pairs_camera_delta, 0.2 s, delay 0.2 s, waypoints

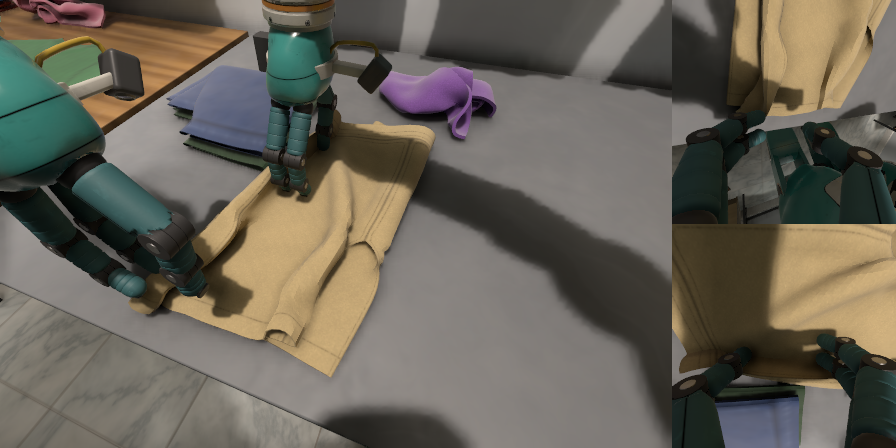R -32 -80 352, -1 63 78, -35 73 -59, 71, tips 0 -44 145, 12 43 146, -12 43 147. L -128 36 207, 29 74 61, 89 3 -46, 40, tips 0 29 146, 12 -28 146, -12 -27 146. Base. Head 20 52. Camera 1026, 0 -62 -79

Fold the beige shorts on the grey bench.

R: position x=+0 y=+5 z=+6 rotation rx=+1.2 ry=+0.5 rz=-0.3 grip=+2 thumb thumb_x=+0 thumb_y=+0 thumb_z=+1 index index_x=+0 index_y=+1 index_z=+1 middle middle_x=+0 middle_y=+2 middle_z=+1 | L: position x=-1 y=+4 z=-3 rotation rx=-1.2 ry=+0.4 rz=-0.3 grip=+1 thumb thumb_x=+0 thumb_y=+0 thumb_z=+0 index index_x=+0 index_y=+0 index_z=+0 middle middle_x=+0 middle_y=+0 middle_z=+0 | base forward=+0 left=+0 turn_left=+0.0 | head pan=-0.1 tilt=+0.0
